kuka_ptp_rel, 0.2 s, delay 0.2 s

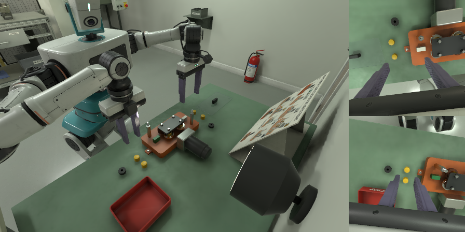R joints 99 51 -79 121 -75 102 -91, 365 -196 134, 0 0 -100, 29 96 0, 36. L joints 100 32 -83 98 -80 101 50, 448 125 139, 0 0 -100, -29 -96 0, 91. Torso joints 242. Base. Camera 692 -508 575, -35 69 -64, 89 45 -1

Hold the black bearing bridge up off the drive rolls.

L: PTP_REL {A1 0.39, A2 -6.57, A3 0.07, A4 -2.66, A5 0.33, A6 -0.57, A7 3.93}
L: GRIP(127.8)
